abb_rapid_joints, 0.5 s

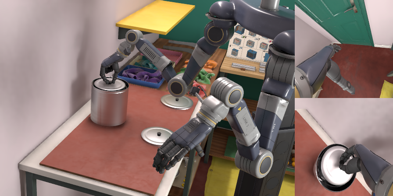R joints 45 30 2 90 14 -91 -24, 442 -507 208, -7 4 -100, 94 -33 -8, 11, tips 15 33 125, 24 60 125, 7 59 125, -10 42 56, -22 42 51. L joints 34 27 -17 118 12 -107 2, 455 301 301, 0 0 -100, -98 -19 0, 96, tips 15 29 113, 21 -123 113, 4 -123 114, -13 -124 111, -29 -119 91. Torso joints 728. Base. Camera 896 1106 910, -34 -84 -42, -94 33 9
T_ROB_R: MoveAbsJ [45.4,29.8,2.0,90.0,14.3,-90.7,-24.0], vmax, fine, tool0;
T_ROB_R: g_MoveTo 11.1;
T_ROB_R: Set_thumb [15.2,33.3,124.7];
T_ROB_R: Set_index [23.7,59.6,125.4];
T_ROB_R: Set_middle [6.6,59.3,125.5];
T_ROB_R: Set_ring [-10.5,42.1,56.4];
T_ROB_R: Set_little [-22.0,41.8,51.0];
T_ROB_L: MoveAbsJ [33.6,27.3,-16.8,118.5,11.6,-107.0,2.1], vmax, fine, tool0;
T_ROB_L: g_MoveTo 96.0;
T_ROB_L: Set_thumb [14.9,29.3,113.0];
T_ROB_L: Set_index [21.1,-122.7,113.1];
T_ROB_L: Set_middle [3.7,-123.2,114.0];
T_ROB_L: Set_ring [-12.5,-123.6,110.6];
T_ROB_L: Set_little [-28.8,-118.5,90.9];
Set_torso [727.8];
Set_base [0.0,0.0,0.0];

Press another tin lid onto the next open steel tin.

T_ROB_R: MoveAbsJ [45.4,28.8,2.0,89.1,14.1,-89.0,-24.4], vmax, fine, tool0;
T_ROB_R: g_MoveTo 0.0;
T_ROB_R: Set_thumb [16.0,44.9,120.8];
T_ROB_R: Set_index [22.6,54.2,123.8];
T_ROB_R: Set_middle [6.3,53.5,123.0];
T_ROB_R: Set_ring [-10.7,42.3,56.3];
T_ROB_R: Set_little [-21.5,41.8,50.9];
T_ROB_L: Set_thumb [14.4,29.5,112.8];
T_ROB_L: Set_index [21.1,-122.5,113.2];
T_ROB_L: Set_middle [3.7,-123.2,113.9];
T_ROB_L: Set_ring [-12.5,-123.4,110.7];
T_ROB_L: Set_little [-29.2,-119.8,89.5];
Set_base [-0.1,0.0,0.0];
